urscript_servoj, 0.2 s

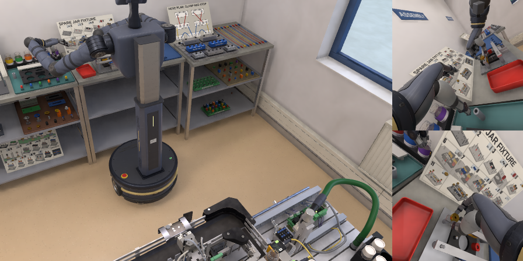R joints 85 -1 -102 87 -133 82 -82, 527 115 99, 0 0 -100, 100 -4 0, 11, tips 15 29 124, 16 64 126, 7 45 63, -10 43 56, -22 42 51. L joints 38 39 -6 63 102 -91 -76, 581 328 143, 15 -48 -86, -25 83 -50, 96, tips 15 12 123, 21 -106 124, 4 -106 125, -13 -107 122, -28 -104 102. Torso joints 732. Base. Camera -1597 701 1247, 61 -45 -65, -53 -84 8
servoj([1.4769, -0.0203, -1.7720, 1.5200, -2.3147, 1.4267, -1.4243]) # right
rq_move(227) # right
set_thumb([0.015, 0.029, 0.124]) # right
set_index([0.016, 0.064, 0.126]) # right
set_middle([0.007, 0.045, 0.063]) # right
set_ring([-0.010, 0.043, 0.056]) # right
set_little([-0.022, 0.042, 0.051]) # right
servoj([0.6704, 0.6871, -0.1024, 1.0983, 1.7777, -1.5945, -1.3306]) # left
rq_move(0) # left
set_thumb([0.015, 0.012, 0.123]) # left
set_index([0.021, -0.106, 0.124]) # left
set_middle([0.004, -0.106, 0.125]) # left
set_ring([-0.013, -0.107, 0.122]) # left
set_little([-0.028, -0.104, 0.102]) # left
set_torso([0.732])
set_base([0.000, 0.000, 0.0000])

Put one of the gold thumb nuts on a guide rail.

servoj([1.4766, -0.0202, -1.7724, 1.5229, -2.3154, 1.4281, -1.4220]) # right
rq_move(255) # right
set_thumb([0.016, 0.038, 0.122]) # right
set_index([0.017, 0.055, 0.123]) # right
set_middle([0.006, 0.044, 0.063]) # right
set_little([-0.021, 0.041, 0.052]) # right
set_base([0.000, 0.000, -0.0004])
